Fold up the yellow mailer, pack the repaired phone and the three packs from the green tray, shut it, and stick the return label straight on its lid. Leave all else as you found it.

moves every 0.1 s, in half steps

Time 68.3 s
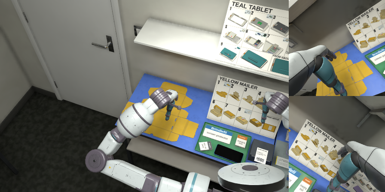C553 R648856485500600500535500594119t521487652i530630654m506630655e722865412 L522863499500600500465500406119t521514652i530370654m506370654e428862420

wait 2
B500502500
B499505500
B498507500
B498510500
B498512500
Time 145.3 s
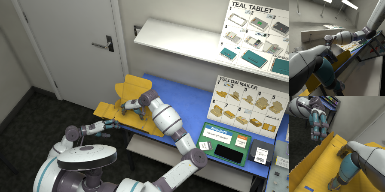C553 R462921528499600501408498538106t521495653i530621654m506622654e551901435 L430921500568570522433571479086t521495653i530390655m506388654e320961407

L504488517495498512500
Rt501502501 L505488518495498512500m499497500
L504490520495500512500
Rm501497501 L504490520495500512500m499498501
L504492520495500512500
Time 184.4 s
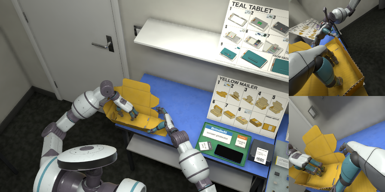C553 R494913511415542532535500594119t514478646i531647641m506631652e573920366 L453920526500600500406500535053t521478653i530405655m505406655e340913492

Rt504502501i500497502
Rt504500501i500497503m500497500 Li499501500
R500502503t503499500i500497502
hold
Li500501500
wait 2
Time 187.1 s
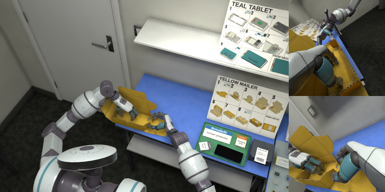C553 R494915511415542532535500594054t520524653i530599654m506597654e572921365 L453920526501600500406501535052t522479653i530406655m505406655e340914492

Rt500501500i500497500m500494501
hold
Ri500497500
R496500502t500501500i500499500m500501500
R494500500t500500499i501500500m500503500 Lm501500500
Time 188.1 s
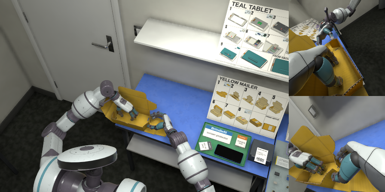C553 R492914510415542532535500594054t520523653i529600655m506595654e572921365 L453920526500600500406500535052t521478654i530407655m506406654e340913492

R490498502 Li500499500
R490498502 Lt502500500
R489498504t501501499i501498499
R488498505
R488498505t502501499i501497499 Li500499500
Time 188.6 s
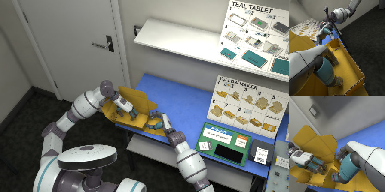C553 R490913511415542532535500594053t519524652i530599654m506595654e571922367 L453920526500600500406500535052t521478653i530406655m506406654e340913492

R488498505i501498500
R489498506 Lt501500500
R489498506 Li500499500
R490498505t502500501
R489500504i500500501e500498506
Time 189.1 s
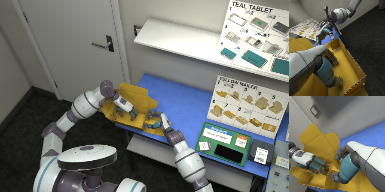C553 R488912512415542532535500594052t520524653i531597654m506595654e570924369 L452920526500600500406500535052t521478653i530406655m506406654e340913492

R490500505
Ri500501501
hold
Li500499500
hold
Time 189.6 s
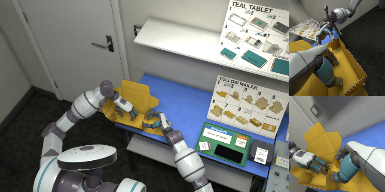C553 R487912512415542532535500594053t521524653i530598655m506595654e570923369 L452920526500600500406500535052t521478653i530406654m506406654e340913492

hold
R493502505t501498500i500503499m500502499
R486500507t501494500i499507499m500505499
R481500510t501486500i499512499m500509500
R479502511t502481500i499515500m500511501
R481504510t502479499i500516500m500511501
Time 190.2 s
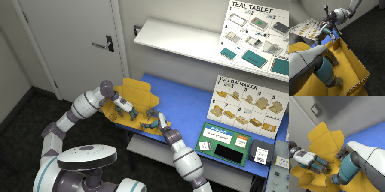C553 R484912513415542532535500594074t521512653i530610654m506604654e568925372 L452920526500600500406500535052t521478653i530406654m506406654e340913492

R484506510t502483498i500512499
R486506509t501488499i500507499
R486506509t500497500i500501500 Lt502500500
R488506508t499505501i500492501
R489506506t499508502i500493502m500499500
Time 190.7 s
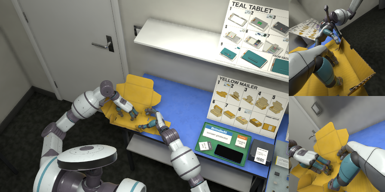C553 R481913515415542532535500594096t522498653i529619654m506611655e566928374 L452920526500600500406500535052t521478653i530406654m506406654e340913492

R489506504t499513501i500491501m500497499
R489506504t500518501i500490501m500495500
R488506505i500491500
R486508507t500508500i500493500m500499500 Li501499501
Rt500499500i500498500m500502500
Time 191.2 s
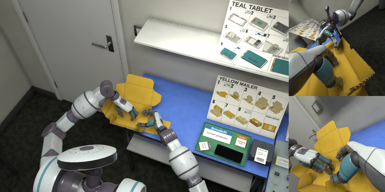C553 R478914515415542532535500594066t522519654i529605655m506606654e564930376 L452920526501600500406500535052t521478653i530406654m506406654e340913492

Rt500494500i500502500m500503500
Rt500492500i500504500m500503500 Lt501500501
Rt500492499m500503500
Rt499493499i500503499m500503500 Li500498500
hold
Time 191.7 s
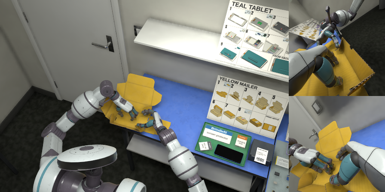C553 R477914516415542532535500594077t522511653i529608655m506608654e563930376 L452920526501600500406501534052t522478653i530406655m506406654e340913492

Rt500496500
Ri500502500
Rt500497500m500502500
Lt501501500
Li500499499
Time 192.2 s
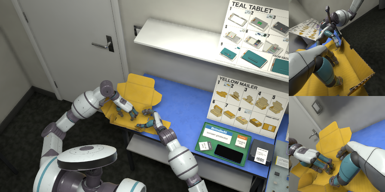C553 R477914516415542532535500594082t522508653i529610655m506609654e563930376 L452920526500600500406500535052t522478653i530406655m506406654e340913492

R511502499t500491500i500506499m500508499
R529502491t499474497i500521494m500522495 Li499499500
R545502489t500455483i500540482m500542483
R547502488t505457479i500541479m500542480 Li500501500
R543504493t499468475m500533480 Li500501500
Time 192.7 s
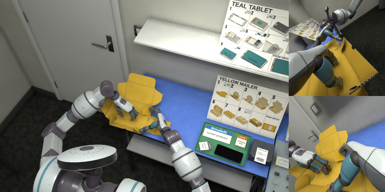C553 R485914513415542532535500594119t523468642i529646640m506646641e568926371 L453920526500600500406500535053t521478653i529405654m506406654e340913492

R537506495t497484483i500513490m500518487
R534508495t497497495m500505496
R534510495
R527512497m500498502
R511514499
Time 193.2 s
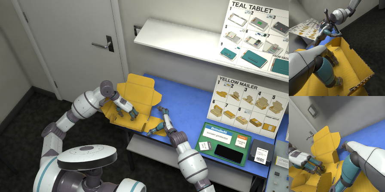C553 R493916512415542532535500594119t521455630i530659630m506661631e572921366 L453920526500600500406500535052t521478653i530406654m506406654e340913492

R502514501
R499512502
hold
R500506500 Li501501501
hold
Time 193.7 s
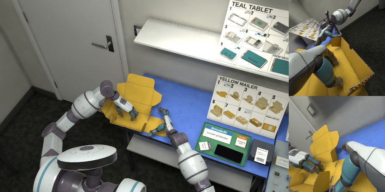C553 R493918511415542532535500594119t521455630i530659630m506660631e571922365 L453920526500600500406500535052t521479653i530406655m506406654e340913492

hold
hold
R491506508502500501500
R481510513504500501500e491512511
R472516513506500500500
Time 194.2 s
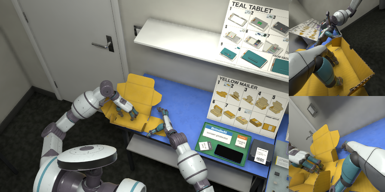C553 R492919512415541532535499594119t521455630i530659630m506660631e570923366 L453920526501600500406501534052t522479653i530406655m506406654e340914492

R474516512506500500500 Lt501499501i500500499
R474512512
R477506511
R475504510 Lt501500500
R475502510
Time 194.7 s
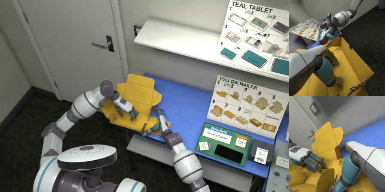C553 R485921515415541533535496594119t521455630i530659630m506660631e566928369 L452920526500600500406500535051t521478654i530406654m506406654e340913492

R475502510
R478502510
R486502507 Li499499500
hold
Li499499501m499500500
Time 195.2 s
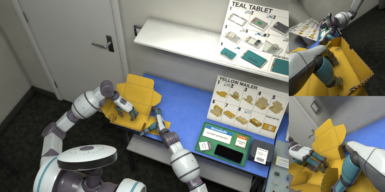C553 R481921516415541533534497594119t521455629i529660630m506660631e564931372 L453920526500600500406500535052t521479653i530406654m506406654e340913492

Rt501501501 Li500499501
hold
Rt501505504i500497504m500496504
R499500502499502502500t501507507i500493507m500493507
R497496500500502503500t501511511i500490510m500490510
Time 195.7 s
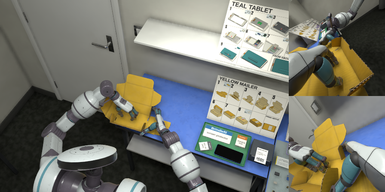C553 R481921516414540532534497594119t520456631i529657633m506657635e564930372 L453920526501600500406501535052t521479653i529407655m505406654e340913492

R497494500500502503500t501512510i501488510m500489509
R499494502500502503500t502510508i501501499m500489509 Li501498500
R499496502t503504503m500489508
R500496500500502503500t503499498m500489508
R500494500499502504500t503502500i500493505m500501498 Lt501499500i500498500
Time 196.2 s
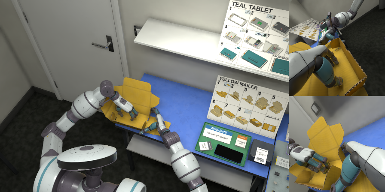C553 R481919515413538532534497594119t520464639i530655636m506641649e564930371 L452920526500600500406500534052t522478653i530406655m505406654e340913492

R503494500499502504500 Li500498500
R504494498499502504500t501504504i500491507m500505496
R504494498
R503494500499500502500t501502501i500498501
R503496500499500502500t501501501i500498501
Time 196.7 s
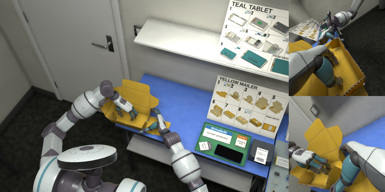C553 R482917515413536533535499594119t521467641i530645643m506644645e565930371 L452920526500600500406500535052t522478653i530406655m505406654e340913492

R503498500t500502501i500497502m500498501 Lt500499500
R504498498t500502501i500496503m500496502
R504498498499500502500i500496503
R504498498500500503500t500504501i500496502m500497502
R503498500t500505502i500496502m500498502 Li499499500
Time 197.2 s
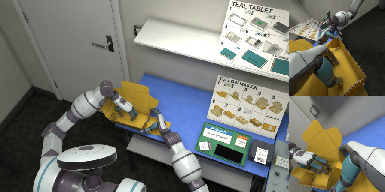C553 R483916514412535533535500594119t521471643i530642646m506640647e565929370 L452920526501600500406500534052t521478653i530406655m505406654e340913492

R503498500t500505502i500495502m500497502
Rt500505503i500495503
Rt501505503i500495503m500497502
Rt501506503i500495503m500497502 Li500499500
Rt501507503i500494503m500496502 Lt501499501
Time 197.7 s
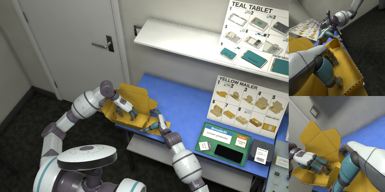C553 R483915514412534533535500594119t521478646i529637649m506636650e565929369 L452920526500600500406500535052t521478653i529406654m505406654e340913492

Rt501507503i500493503m500495502
Rt500507502i500493503m500495502
Rt500508503i500493503m500496502 Li501500500
Rt500509502i500493502m500496501 Li500501500
Rt500508502i500493502m500495501
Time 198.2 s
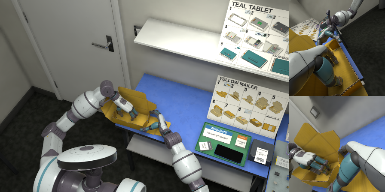C553 R483915514412534533535499594119t521485649i529630652m506630653e565929369 L452920526500600500406500535053t521478654i530405654m505406654e340913492

Rt500504501i500496501 Lt501499500i500501500
Rt499498500i500500501m500498501
Rt499497500m499498502 L500514500
Rt499495499i501501501m499499502 L500502500
Rt500496499m500500501 L498488499
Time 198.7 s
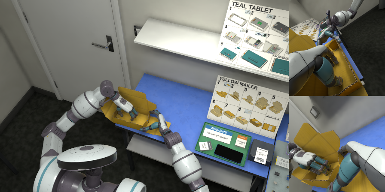C553 R484915514412534533535499594119t521485650i530631652m506629655e565929369 L452920526500600500406500535052t521478654i530406654m505406654e340913492

Rt500497499i501500500 L498476499
Ri500499500 L498466499
Rt500499500i499500500m500501500 L498466499t499501500
L496462499
Rt501500500 L485442502498498496500
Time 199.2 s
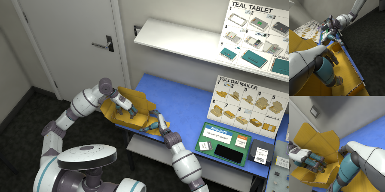C553 R483915514412534533535500594119t521480648i530632652m506630655e565929369 L452913525501600500406502534052t522478654i530406654m505406654e340911494

L472420505497498492500
L462406507495496490500
L459410507495496488500
L453432512493496481500
R500500500 L444456515491496474500
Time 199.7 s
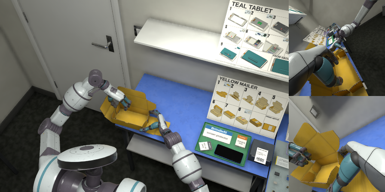C553 R483915514412534533535500594119t522480648i530633652m506630655e565929369 L444892527512599497406512532052t521478654i530406654m505406654e335905495

L442468518490498469500
L442466518488498468500e448518468
L442466518488496468500
L436474521490496469500
L432496526490498469500
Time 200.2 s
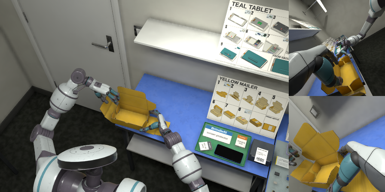C553 R483915514412534533535500594119t522480648i530632652m506630655e565929369 L430883531538592489412540527052t521478654i530406654m505406654e322910486

L428518530488500468500
L425530530488500468500
L427532529490500469500
L430532529491500468500
L437538527490502469500
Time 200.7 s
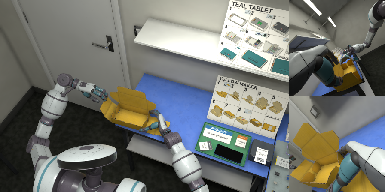C553 R483915514412534533535500594119t522480648i530632652m506630655e565929369 L412887537562576482427565522052t521478654i530406654m505406654e316921474

L460560518490502472500
L486580509491500476500
L502592504491500476500
L502584501493500478500e524552460
L500554500
